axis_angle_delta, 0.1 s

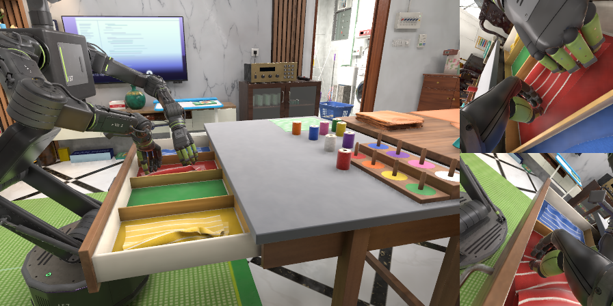R 344 -112 653, 1 -3 -100, -7 100 -4, 8, tips 15 35 124, 21 57 125, 4 59 125, -13 59 121, -28 61 109. L 486 -61 657, 26 4 -97, -15 99 0, 5, tips 15 -37 125, 21 -57 126, 4 -57 125, -13 -58 122, -27 -60 109. Base. Camera 625 -1037 1041, 3 94 -33, 100 -4 -2

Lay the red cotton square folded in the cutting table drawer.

right position: 0.1 -0.2 -0.2; rotation: -0.99 0.02 -0.16 0.2; gripper: 0.9; thumb: 0.0 0.0 0.0; index: 0.0 0.2 0.1; middle: 0.0 0.0 0.0; ring: 0.0 0.0 0.0; little: 0.0 0.0 0.0
left position: 0.1 0.0 -0.1; gripper: 0.5; thumb: 0.0 0.1 0.0; index: 0.0 -0.1 0.0; middle: 0.0 0.0 0.0; ring: 0.0 0.0 0.0; little: 0.0 0.0 0.0
base: 0.0 0.0 0.0
